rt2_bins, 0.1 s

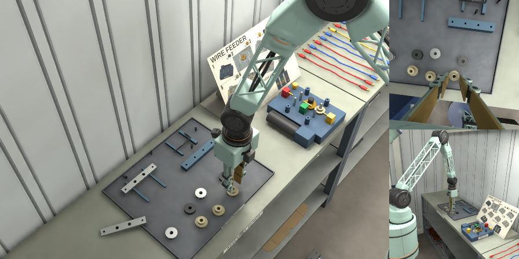R 632 250 851, 0 0 -100, 0 -100 0, 36. Base. Camera 122 929 2099, 46 -46 -76, -73 -69 -3

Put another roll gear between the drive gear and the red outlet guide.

0 128 128 128 128 128 128 202 128 128 128
